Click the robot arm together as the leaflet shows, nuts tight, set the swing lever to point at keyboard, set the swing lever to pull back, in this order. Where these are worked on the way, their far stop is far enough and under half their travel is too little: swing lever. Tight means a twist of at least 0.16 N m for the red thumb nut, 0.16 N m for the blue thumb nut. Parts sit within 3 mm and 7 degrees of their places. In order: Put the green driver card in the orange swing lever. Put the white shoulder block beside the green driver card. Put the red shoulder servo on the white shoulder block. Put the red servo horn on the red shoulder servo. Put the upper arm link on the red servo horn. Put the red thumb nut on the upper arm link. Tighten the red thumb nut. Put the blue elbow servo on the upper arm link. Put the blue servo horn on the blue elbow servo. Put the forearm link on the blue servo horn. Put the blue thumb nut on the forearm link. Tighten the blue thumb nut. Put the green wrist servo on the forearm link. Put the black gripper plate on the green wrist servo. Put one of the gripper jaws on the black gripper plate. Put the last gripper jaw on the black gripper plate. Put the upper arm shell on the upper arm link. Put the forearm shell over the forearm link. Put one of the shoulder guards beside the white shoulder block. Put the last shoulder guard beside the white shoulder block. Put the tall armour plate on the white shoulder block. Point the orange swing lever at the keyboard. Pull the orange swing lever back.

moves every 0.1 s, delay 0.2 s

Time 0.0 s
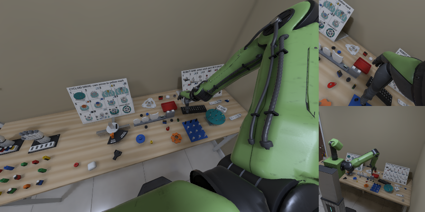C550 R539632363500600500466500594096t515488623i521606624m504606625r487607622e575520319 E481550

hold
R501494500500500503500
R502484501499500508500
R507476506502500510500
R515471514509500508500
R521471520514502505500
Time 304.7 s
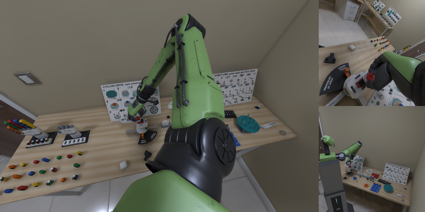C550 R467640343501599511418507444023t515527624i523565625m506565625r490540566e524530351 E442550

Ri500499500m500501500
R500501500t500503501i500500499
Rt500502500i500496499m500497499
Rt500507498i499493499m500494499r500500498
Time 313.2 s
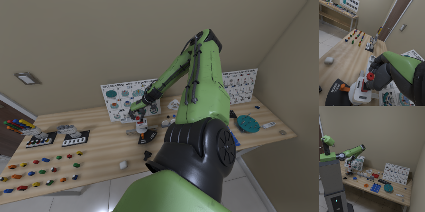C550 R466640344495599486400495503030t515525624i524570625m507569625r490540564e540539350 E442550

R499499497515468497500
R498499496517459496500
R498500497515458496500
R499501498510473497500
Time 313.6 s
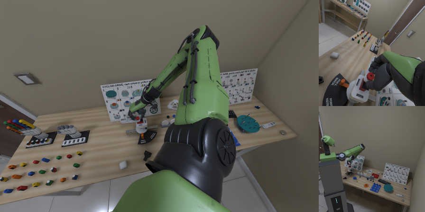C550 R466640343499600499404499473030t515524624i524570625m507569625r490540566e530533351 E442550

R500501499504489499500
hold
hold
hold
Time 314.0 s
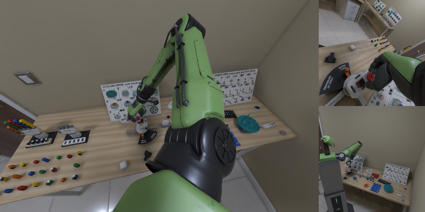C550 R466640343501599511418507444030t515524624i524570625m507569625r490540566e524530351 E442550

hold
R498500499501500499500
R498500499502500498500t500503500i500497500m500496500
R498500499502500499500t500504500i500496500m500495500
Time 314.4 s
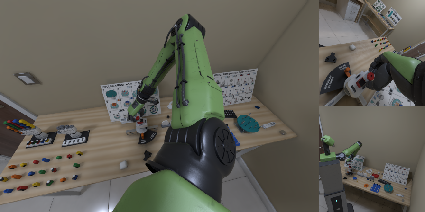C550 R466640343501599511418507444030t515524624i524570625m507569625r490540566e523529351 E442550

Rt500504500i500496500m500495500
Rt500504500i500496500m500495500
Rt500499500i500496500m500495500
Ri500496500m500494500
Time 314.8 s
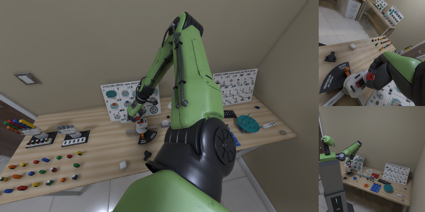C550 R466640343502599513418509444023t515527624i524566625m507564625r490540566e521529351 E442550

Ri500496500m500500499
Rt500503500i499500500m500498499
Rt500509498i499498499m499495498r500501499
Rt501511498i499496499m499493498r500500497
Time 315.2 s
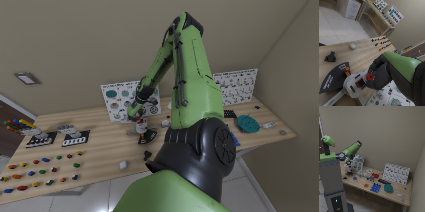C550 R466640343502599513418509444021t515526624i524562625m507562626r490540566e522529351 E442550

R500500500500502500500
R500500500497512500500t500509498i499494498r500500497
R500500501495523501500i499495498r500500497
R500500502493529502500r500500497
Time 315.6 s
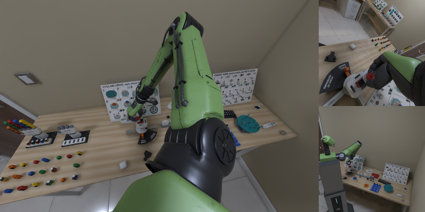C550 R466640343502599513416509446018t515528624i524562625m506561626r490540563e523529351 E442550

R501500502491530502500r500500497
R501500502489529503500
R501500502489526504500t502510498m500493497r500501498
R501500501493517503500t502511497i499495499r500501498
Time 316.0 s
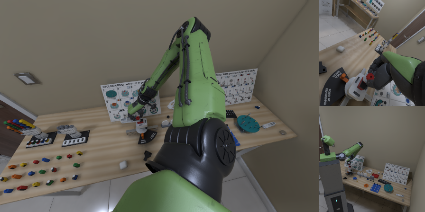C550 R466640343503600500401503483017t514529624i524561625m506561626r490540559e532534351 E442550

Rt502509498i499496499m500494498
Rt500503499i500498499m500498499r500500501
Rt500499500i500500499m500501500r500499502
Rt500498500i500502500m500502500r500499501
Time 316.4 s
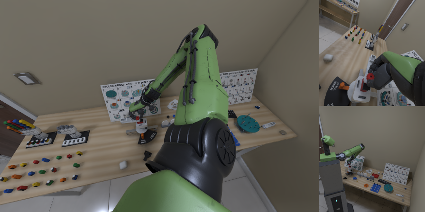C550 R466640343498600491400499503017t514529624i523562625m506561626r490541557e536536351 E442550

Rt500497500i500504500m500503500
Rt500496500i500505500m500504500
R500500500i500505500m500508500r500500504
Rt501499500i500504501m500506500r500500505
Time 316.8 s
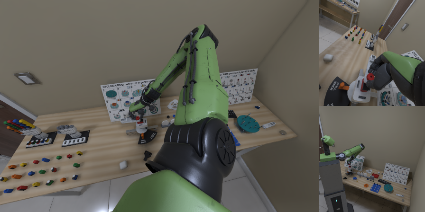C550 R466641343498600492400499503024t514526624i524564625m506564626r490540558e536536351 E442550

Rr500500505
Rr500500504
R500500500501497500500
R500499499506483498500m500499500
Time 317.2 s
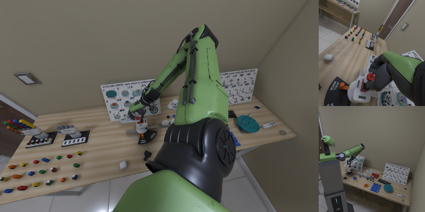C550 R466641343498600492400499503031t514524624i524569626m506570626r490540564e536536351 E442550

R499499498512468497500
R498499497515458496500
R499500496513458496500t500504501i500495500m500495500
R500500498508473498500i500494500m500494500
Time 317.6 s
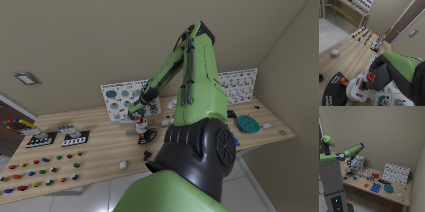C550 R466640343502600503404503473031t515524624i524569626m506570626r490540566e527531351 E442550

R500500499503490499500t500505500i500494500m500494500
Rt500502500i500494500m500494500
Rt500501499i500494499m500494499
Rt501504499i500497499m500498499
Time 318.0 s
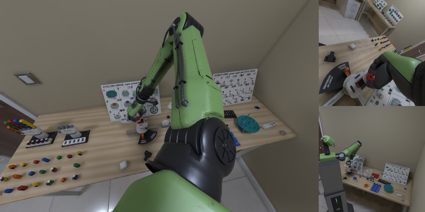C550 R466641343502599514418510444021t515527625i524563626m506563626r490540566e521529351 E442550

Rt501510497i499496498m500497497r500500499
Rt501516496i499494498m500495497r500500497
R501500500499502501500t501517496i499493498m500494498
R500500500497512501500t501515496m500494498r500500497
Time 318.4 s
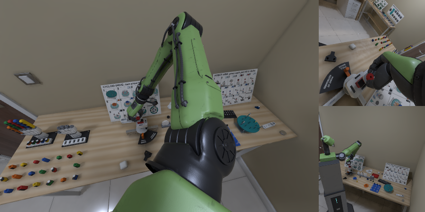C550 R466641343503599514418510444019t515528624i524562625m506562625r490540565e521529351 E442550

R499500501495523501500t501513496i498492497m500493497r500500497
R499500501492529502500
R500500502491529503500r500500497
R500500502490529503500
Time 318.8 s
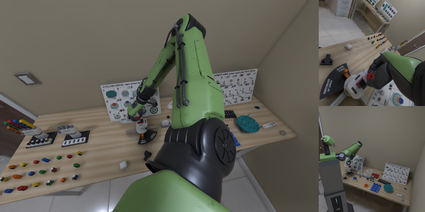C550 R466641343504600508407506463017t514530624i524561625m506562625r490540561e527531351 E442550

R501500502489526503500t504514496i499493498r500501497
R500500501493517503500
Rt503510497i499495498m500495498
Rt500503499i499498499m500498499r500500501
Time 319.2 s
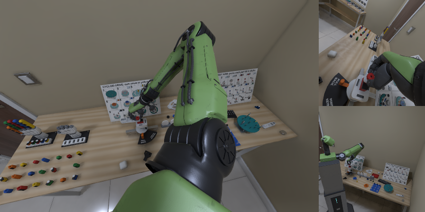C550 R466641344499600492400499501017t514530624i524561625m506562625r490541558e536536351 E442550

Rt499499500i500501500m500501500r500499502
R500500500t499498500i500502500m500502500r500499501
R500500500499500500500t500497500i500503500m500504500
Rt500497500i500504500m500505500
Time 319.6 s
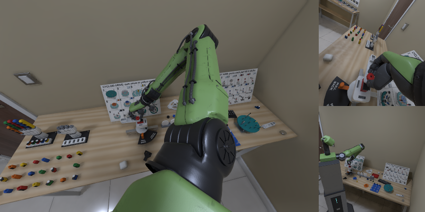C550 R466641343498600492400499503020t514528624i524562625m506563625r490540558e536536351 E442550

Rt501496500i500506500m500505500r500500504
Rt501498500r500500505
Rm500502500r500500505
Rr500500504
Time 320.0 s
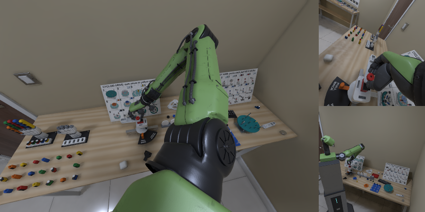C550 R466641343499600491400499503029t514524624i524568625m506568625r490540560e536536351 E442550

R500499500501497500500
R500499499507483498500
R499499498512467497500
R499499496514458496500
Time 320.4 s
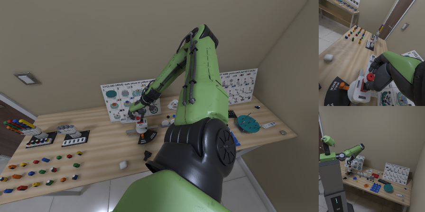C550 R466640343499600492400499500031t514524624i524569625m507570625r490540565e534535351 E442550

R499500497513459496500t501503500i500497500m500496500
R500500498508473498500t501504500i500496500
Rt501504500i500496500m500496500
Rt500503500i500496500m500496500
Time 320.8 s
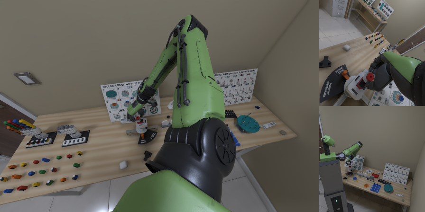C550 R466640343503599513416509447028t515525624i524568625m506568625r490540565e522529351 E442550

Rt500498500i500496500m500496500
Ri500496500m500496500
Rt500501500i500499500m500499500
Rt501507499i499498499m500498499r500500499
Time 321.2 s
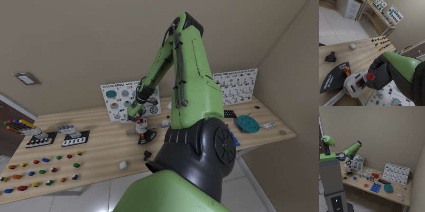C550 R466640343502599513418509444022t515526624i524564625m506564625r490540565e521529351 E442550

Rt501513498i499496499m500496498r500500497
Ri499496499
R499500500500502500500t500511497i499494498m499494497r500500497
R499500500498512500500t500511497i499492498m499493497r500500497
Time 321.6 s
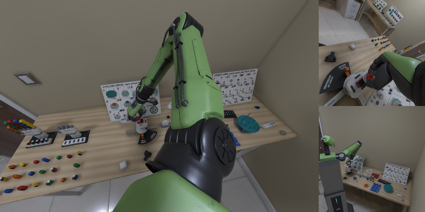C550 R466640343502599513417509444019t515529624i524563625m507563625r490540563e521529351 E442550

R499500501495523501500
R500500502492528502500t501513497r500500497
R500500502491529503500i499494498m500494498
R500500502490529503500r500501497
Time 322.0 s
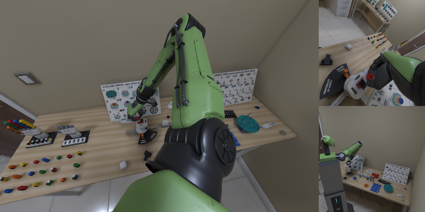C550 R466641343504600508407506463017t514529624i524561625m506561624r490540560e527531351 E442550

R500501502489526504500t503513496
R500500502493517503500
R500500501t502510498i499495499m500495499r500501499
Rt500503500i500498500m500498500r500500501
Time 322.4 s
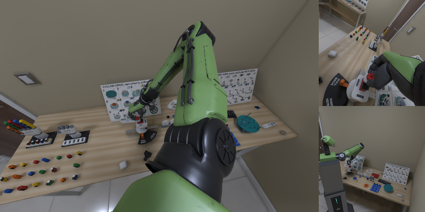C550 R466640344499600492400499501017t514530624i524561625m506561625r490541557e536536351 E442550

Rt499499500i500500499m500501500
Rt499498500i500502500m500502500r500499501
Rt500497500i500504500m500504500
Rt500496500i500505500m500505500
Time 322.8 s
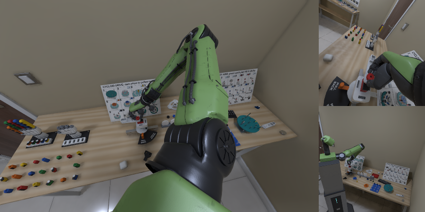C550 R466641344499600492400499503020t514528624i524562625m506562625r490541558e536536351 E442550

Rt501497500i500506500m500505500r500500504
Rm500504500r500499505
Rr500499506
Rr500500504
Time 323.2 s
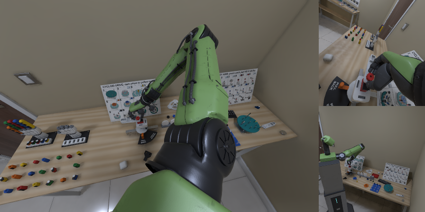C550 R466641344499600492400499503029t514524624i524568625m506568625r490540560e536536351 E442550

R500500499501497500500r500501503
R500499498506483498500
R499499497512468497500r500500501
R499499497514458496500
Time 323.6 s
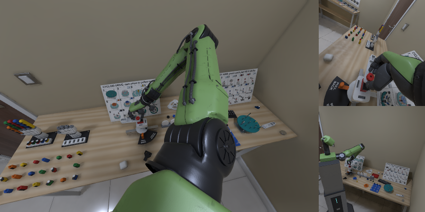C550 R466641343499600493400499499031t514524624i524570625m506570625r490540565e534535351 E442550

R499500497513458496500t501504500i500496500m500496500
R499500499508473498500t501505500i500495500
R500500499503490499500t500505500i500495500m500495500
Rt500499500i500495500m500495500
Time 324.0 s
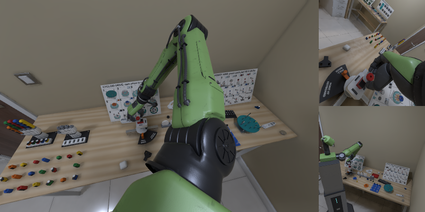C550 R466640343502599513416509447027t515526624i524567625m506568625r490540566e522529351 E442550

Rt500499500i500495500m500495500
Ri500494500m500495500
Rt500505499i499498499m500499499
Rt501511498i499497498m500498498r500500498
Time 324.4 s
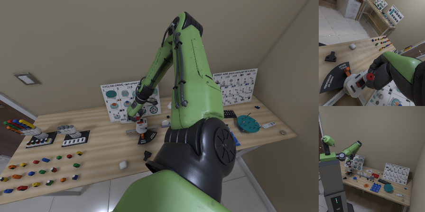C550 R466640343502599514418509444021t515526624i524562626m506563626r490540566e521529351 E442550

R501500501t501516496i499495497m500496497r500500497
Rt501510498i499496499m500496499r500500497
R500500500499502500500t500507498i499494499m500496499r500500497
R499500500497512501500r500500497
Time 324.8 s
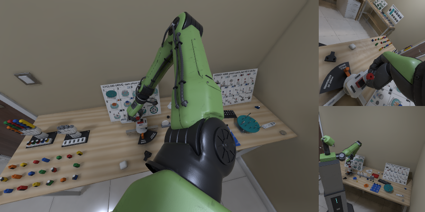C550 R466641343502599514417509444018t515530624i524562625m506562625r490540564e521529351 E442550

R500500501495523501500r500500497
R500500502493528502500
R500500502491529502500t502509498i499496498r500501497
R500500502489529503500t502510498m500495498
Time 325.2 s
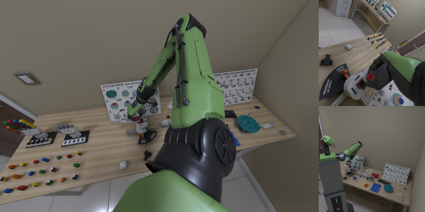C550 R466641343504600508407506463018t514529624i524561625m506562625r490540560e527531351 E442550

R501500502489526504500t502508498m500496498r500501498
R501500501493517503500i499496499r500501498
Rt502506499i499497499m500497499r500501499
Rt501502500i500499500m500499500r500500501
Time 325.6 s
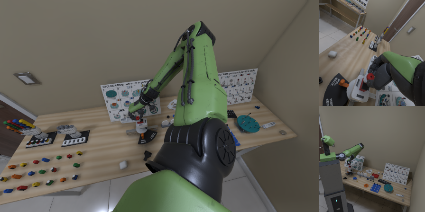C550 R466640343499600492400499501018t514529624i524561625m507562625r490541557e536536351 E442550

Rt500499500i500500499m500501500r500499501
Rt500498500i500502500m500502500
Rt500497500i500504500m500503500
Rt500496500i500505500m500504500
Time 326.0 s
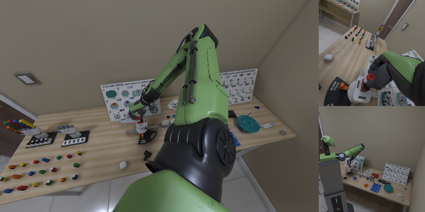C550 R466640343499600491400499503020t514527624i524562625m507563625r490541557e536536351 E442550

Rt501497500i500505500m500505500r500499504
Rt501499500i500504500r500499506
R500499500501497500500r500499506
R500499499506483498500m500501500r500500504
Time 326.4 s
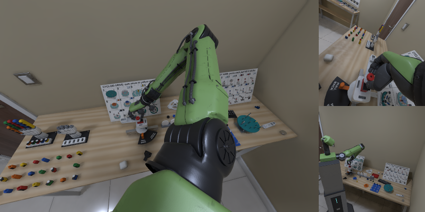C550 R466641343499600491400499503029t514524624i524568625m507568625r490540560e536536351 E442550

R500499498512468497500r500500503
R499499497515459496500
R499500497513458496500
R499500498508473498500
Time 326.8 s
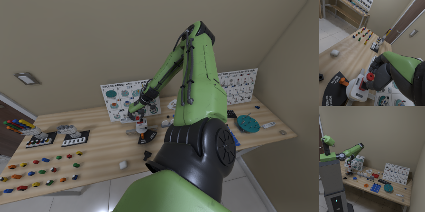C550 R466640343502600503404503473030t514524624i524569625m507569625r490540565e527531351 E442550

hold
R501500500500499500500
R501500500
hold
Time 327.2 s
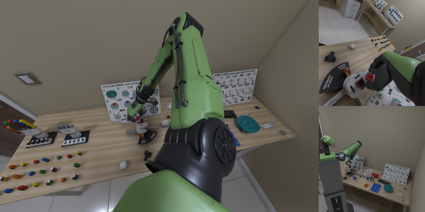C550 R466641343502599514417509444031t514524624i524569625m507570625r490540566e522529351 E442550

hold
R500501500t501504500i500497500m500497500
Rm500496500
Rt500504500i500496500m500496500
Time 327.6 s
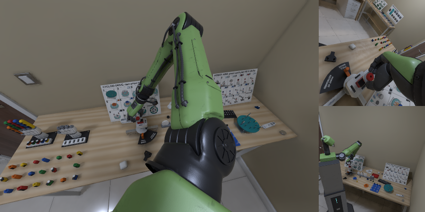C550 R466641343502599513417509444030t514524624i524569625m507569625r490540566e522529351 E442550

Rt500504500i500496500m500496500
Rm500496500
Rt500504500i500496500m500498500
Rt500502500i499500500
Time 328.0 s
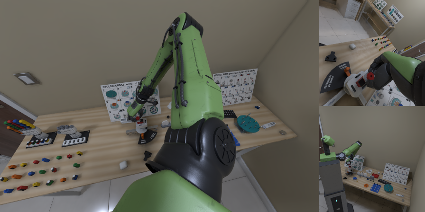C550 R466641343502599513417509444021t515529624i524564625m507565625r490540566e521529351 E442550

Rt501508497i499498499m499497498r500501498
R500500500t501513496i499495499m499494498r500500497
Rt501513496i499494498r500500497
R500500500499502500500i499493498m500494498r500500497
R499500500497512500500t501513497m500494498r500500497
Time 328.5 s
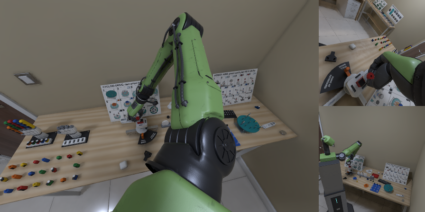C550 R466641343502599513417509444018t515531624i523563625m506563625r490540563e521529351 E442550

R499500501495523501500r500500497
R500500501493528502500r500500497
R500500502491529503500
R500500502489529503500t502513496r500501498
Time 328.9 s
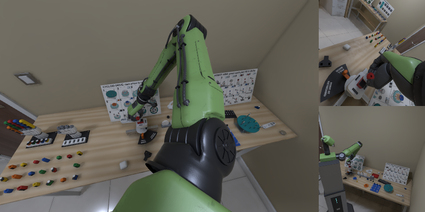C550 R466641343504600506405505468017t514531624i523563625m506563625r490540559e527531351 E442550

R500501502489526504500
R500500501493517503500
R500500501t501510497i499496499m500495498r500501499
Rt500503499i500499499m500498499r499500500
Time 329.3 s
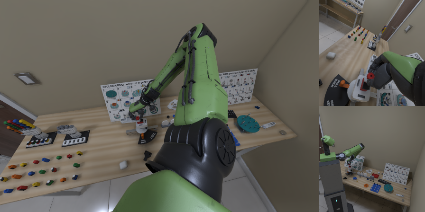C550 R466641344499600491400499502017t514531624i523563625m506563625r490541557e536536351 E442550

Rt500499500i500501500m500501500r500499501
Rt500498500i500502500m500502500r500499501
Rt500497500i500503500m500504500
Rt500496500i500504500m500504500
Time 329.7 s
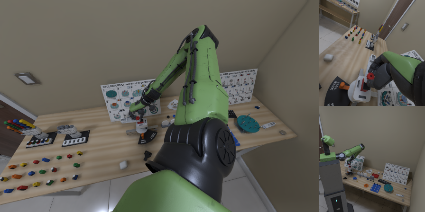C550 R466641344499600491400499503021t514529624i524564625m506564625r490541558e537537351 E442550

Rt501496500i500504500m500504500r500500504
Rr500499505
R500500499501497500500r500499506
R499499498506483498500m500501500r500500504
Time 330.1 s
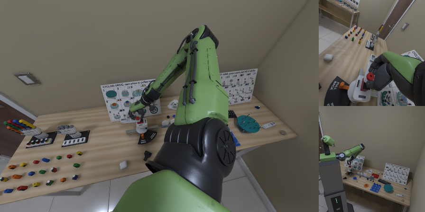C550 R466641344498600491400499503029t515525624i524569625m506569625r490540561e537537351 E442550

R499499497512467497500i500501500
R498499497514458497500r500500502
R499500497513459497500t500503500i500497500m500496500r500500501
R500500498508473498500t500504500
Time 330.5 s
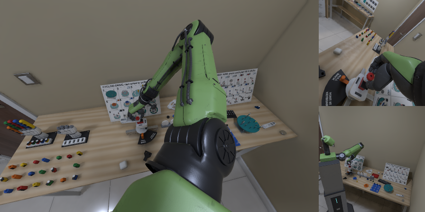C550 R466640343502600505406504465031t515524624i524570625m506570625r490540565e528532351 E442550

R500500499503489499500i500496500m500495500
Rt500503500i500496500m500495500
Rt500503500i500496500m500495500
Rt500503500i500496500m500498500
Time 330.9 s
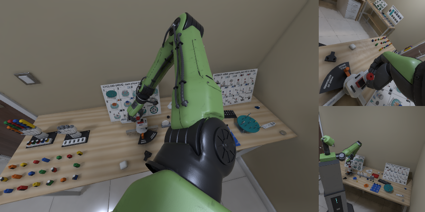C550 R466641343502599513418509444022t515528624i524565625m506564625r490540566e522529351 E442550

Rt500499500i500501500
Rt500505499i500499500m500497499r500500499
Rt501510497i499497499m500495498r500500497
Rt501508498m500496498
R500500500499502500500t500508498i499496499m500495498r500500497
